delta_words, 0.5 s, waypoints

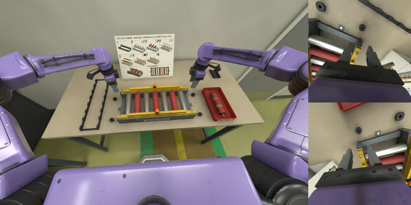R 248 486 460, -1 100 1, -5 1 -100, 44. L -239 486 426, 1 100 1, -32 -1 95, 44. Base. Head -4 57. Camera 613, 0 84 54, 100 0 0

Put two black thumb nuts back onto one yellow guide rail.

R right 39 down 61 near 4 cw 13 L left 39 down 61 near 9 ccw 28 B500500500
